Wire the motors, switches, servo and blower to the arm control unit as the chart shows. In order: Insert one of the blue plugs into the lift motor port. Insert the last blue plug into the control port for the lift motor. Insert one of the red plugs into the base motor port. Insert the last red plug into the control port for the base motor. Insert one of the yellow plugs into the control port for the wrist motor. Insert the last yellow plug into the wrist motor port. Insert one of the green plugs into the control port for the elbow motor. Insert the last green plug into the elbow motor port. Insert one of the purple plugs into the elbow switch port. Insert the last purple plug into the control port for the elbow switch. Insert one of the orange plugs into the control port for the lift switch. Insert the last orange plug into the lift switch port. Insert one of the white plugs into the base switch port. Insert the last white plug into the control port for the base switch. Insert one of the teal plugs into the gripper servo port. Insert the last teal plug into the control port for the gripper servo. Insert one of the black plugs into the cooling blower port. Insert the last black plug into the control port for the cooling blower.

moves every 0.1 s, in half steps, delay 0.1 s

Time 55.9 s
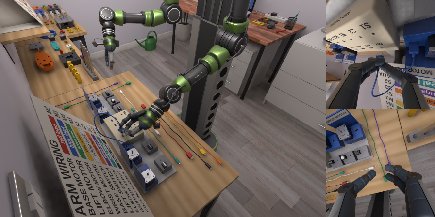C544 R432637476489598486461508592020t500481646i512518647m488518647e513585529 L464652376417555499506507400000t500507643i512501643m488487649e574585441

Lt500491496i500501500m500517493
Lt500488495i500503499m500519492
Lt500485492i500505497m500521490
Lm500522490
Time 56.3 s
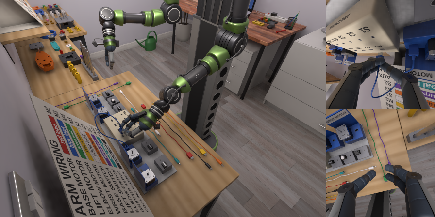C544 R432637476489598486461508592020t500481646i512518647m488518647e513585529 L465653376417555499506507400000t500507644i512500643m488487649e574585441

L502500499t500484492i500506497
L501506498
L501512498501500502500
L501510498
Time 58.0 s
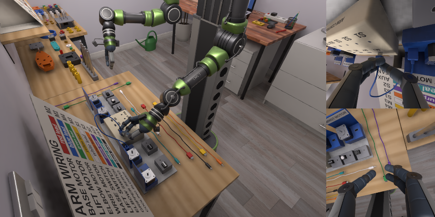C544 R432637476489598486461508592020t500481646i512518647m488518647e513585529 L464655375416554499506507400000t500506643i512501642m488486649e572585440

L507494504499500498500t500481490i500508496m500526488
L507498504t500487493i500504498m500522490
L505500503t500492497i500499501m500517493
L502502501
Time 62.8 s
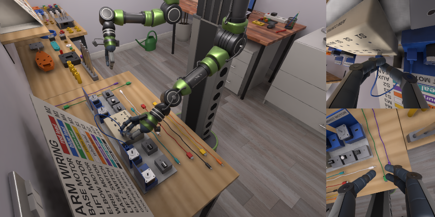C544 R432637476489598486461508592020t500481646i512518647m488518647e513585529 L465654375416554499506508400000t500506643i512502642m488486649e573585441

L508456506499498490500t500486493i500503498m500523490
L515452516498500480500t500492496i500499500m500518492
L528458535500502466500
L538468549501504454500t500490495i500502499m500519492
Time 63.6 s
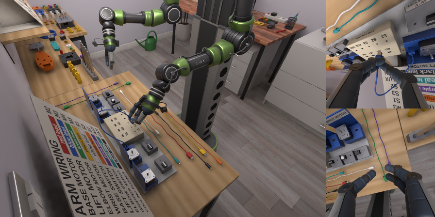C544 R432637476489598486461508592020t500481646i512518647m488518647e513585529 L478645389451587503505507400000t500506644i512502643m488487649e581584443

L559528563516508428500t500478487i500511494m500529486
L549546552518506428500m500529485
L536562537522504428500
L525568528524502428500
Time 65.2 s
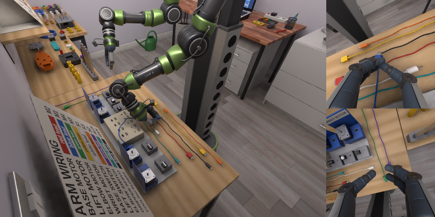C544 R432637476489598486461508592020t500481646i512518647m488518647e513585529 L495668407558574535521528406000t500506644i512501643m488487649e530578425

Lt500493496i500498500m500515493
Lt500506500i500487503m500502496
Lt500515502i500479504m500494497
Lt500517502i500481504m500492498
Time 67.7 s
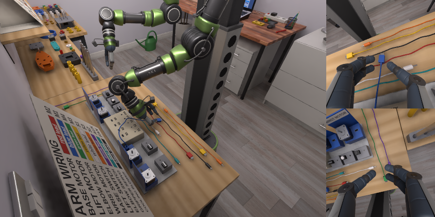C544 R432637476489598486461508592020t500481646i512518647m488518647e513585529 L495665406547579539529528409026t500523646i512479646m488479646e538581426

L519540509499488509500
L508530506
L503522503
hold
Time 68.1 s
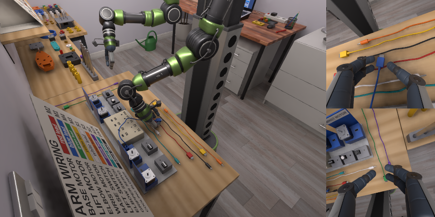C544 R432637476489598486461508592020t500481646i512518647m488518647e513585529 L497670407544580541532529410026t500522646i512479646m488479646e540582426

hold
Lt500496500i500505500m500504500
L501504502t500496500
L501504502501500502500t500496500m500504500
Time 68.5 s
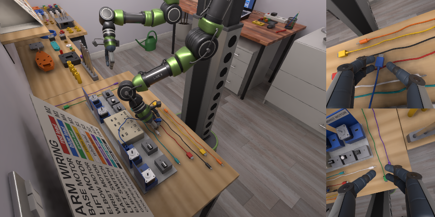C544 R432637476489598486461508592020t500481646i512518647m488518647e513585529 L497670407544580540532528409021t500520645i512482646m488482646e540582426

Lt500496500i500505500m500504500
Lt500496500i500505500m500504500
Lm500504500
Lt500496500i500505500m500504500
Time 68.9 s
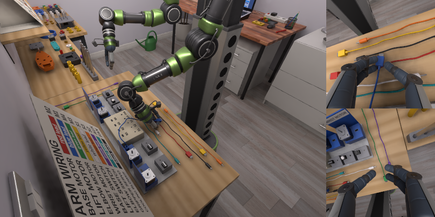C544 R432637476489598486461508592020t500481646i512518647m488518647e513585529 L497671407543581540531528409011t500515645i512488646m488486646e540582426

Li500505500m500504500
Lt500496500i500505500m500504500
Lt500501500i500505500m500505500
Li500506500m500500499
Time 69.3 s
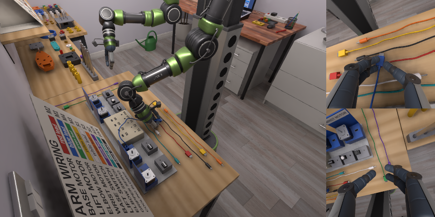C544 R432637476489598486461508592020t500481646i512518647m488518647e513585529 L496671407543581540531529409008t500514645i512490647m488488647e540582426

Li500506499m500500499
Li500507499
Li500507499m500499500
Li500507499
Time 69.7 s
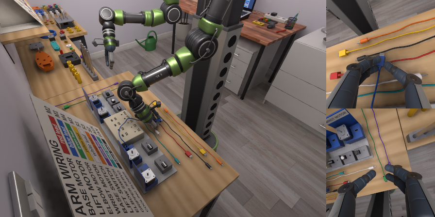C544 R432637476489598486461508592020t500481646i512518647m488518647e513585529 L496670407543581541532529410007t500515645i512494648m488488646e540582426

Lt500496498i500505497m500503499
Lt500486494i500512494m500511496
Lt500477488i500519489m500518492
Lt500476487i500519489m500520490
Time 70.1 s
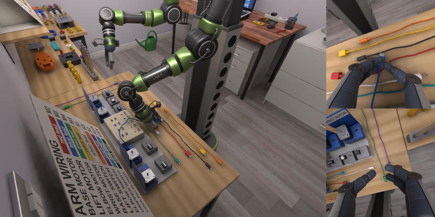C544 R432637476489598486461508592020t500481646i512518647m488518647e513585529 L497671407543581541532529410000t500510643i512503643m488488647e540582426

Li500514492
Lt500481490
hold
L502498501
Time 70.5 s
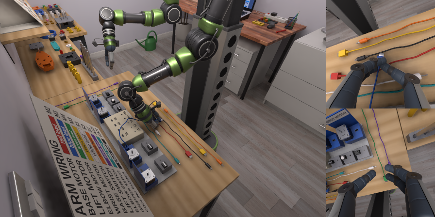C544 R432637476489598486461508592020t500481646i512518647m488518647e513585529 L497671407543581541531529410000t500507641i512504642m488487647e540582426

L502490501
L502478501
L502462501t500488494i500508496m500518492
L502458501t500490496i500506497m500516493
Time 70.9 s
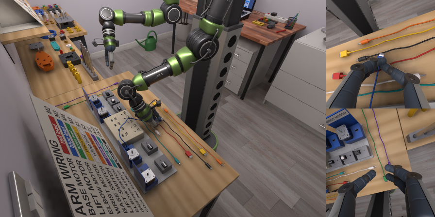C544 R432637476489598486461508592020t500481646i512518647m488518647e513585529 L497666407543581540531529410000t500507641i512504643m488487647e542582427

L502462501
L502474501
Lt500489495
hold
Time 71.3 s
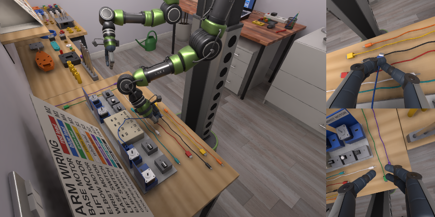C544 R432637476489598486461508592020t500481646i512518647m488518647e513585529 L497662407543581540531529409000t500508642i512503643m488487647e544583428

hold
L502496499
L502494499
L497488503499500502500
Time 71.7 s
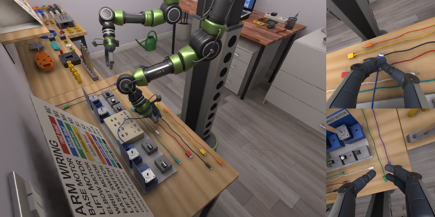C544 R432637476489598486461508592020t500481646i512518647m488518647e513585529 L497662407543581541531529410000t500508642i512503643m488487647e544583428

L491486505
L483490507
L475500508
L467514510501502496500
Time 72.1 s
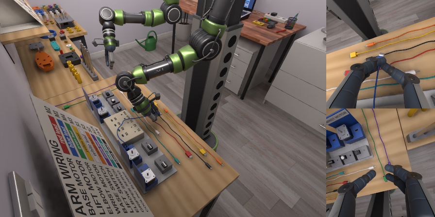C544 R432637476489598486461508592020t500481646i512518647m488518647e513585529 L494660408542581540531528409000t500508642i512503643m488487647e543583428

L466526511503502491500
L471534509504500486500
L481536508505500484500t500486493i500509495m500519491
L492532507504500486500t500484491i500511494m500521490
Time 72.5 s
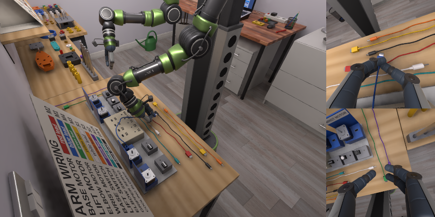C544 R432637476489598486461508592020t500481646i512518647m488518647e513585529 L489666410549577542533528410000t500508642i512503643m488487647e529578424

L497526505t500482490i500512493m500522489
L501518504t500482490
L503514503500498500500t500483491
Lt500490495i500503497m500515492
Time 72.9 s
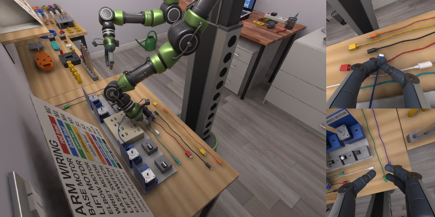C544 R432637476489598486461508592020t500481646i512518647m488518647e513585529 L488670411552574543534528410000t500507641i512504643m488487647e522574422

Lt500504501i500488502m500502497
Lt500514504i500477504m500493499
Lt500516504m500492499
Lt500515504i500484503m500491501
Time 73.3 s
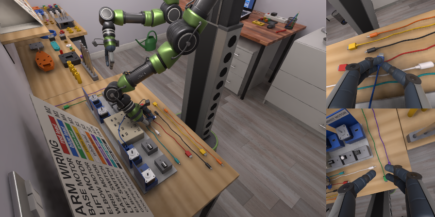C544 R432637476489598486461508592020t500481646i512518647m488518647e513585529 L488670411551574543535528410020t500520645i512484646m488481646e521574422

Lt500506502i500492501m500495501
Lt500501500m500499500
L504498499
L502490499
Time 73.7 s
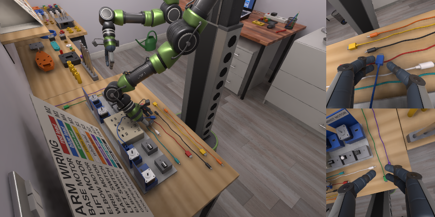C544 R432637476489598486461508592020t500481646i512518647m488518647e513585529 L488670411551574543534528410026t500522645i512479647m488479646e521574422

L499478496
L493460492
L488448487
L485448486
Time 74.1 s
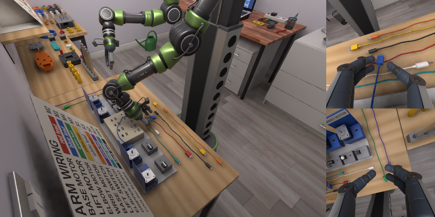C544 R432637476489598486461508592020t500481646i512518647m488518647e513585529 L487665409551575543534528410026t500522645i512479647m488479646e524575423

L486456488
L491472492
hold
hold
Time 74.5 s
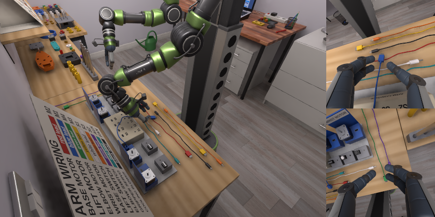C544 R432637476489598486461508592020t500481646i512518647m488518647e513585529 L485659407551574543534528410026t500522645i512479647m488479646e525576423

hold
L508508506496498507500
L516518510495496516500
L529528518492492528500
L536534520490490535500
